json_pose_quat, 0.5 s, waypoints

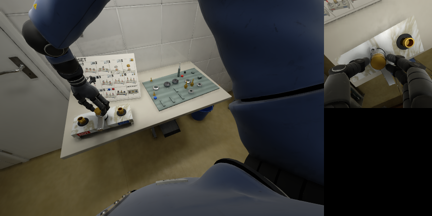R 586 201 130, 0 0 -100, -48 -88 0, 44, tips 0 -34 177, 15 32 178, -15 33 179. Base. Camera 130 -23 591, 62 -18 -77, -28 -96 0
{"arm": {"position": [0.586, 0.201, 0.130], "rotation": [0.000, -0.969, 0.248, 0.002], "gripper": 0.044, "thumb": [0.000, -0.034, 0.177], "index": [0.015, 0.032, 0.178], "middle": [-0.015, 0.033, 0.179]}, "base": [0.000, 0.000, 0.000]}

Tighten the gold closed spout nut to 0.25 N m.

{"arm": {"position": [0.584, 0.201, 0.130], "rotation": [0.005, -0.967, -0.256, 0.002], "thumb": [0.000, -0.033, 0.177], "index": [0.015, 0.033, 0.178]}}
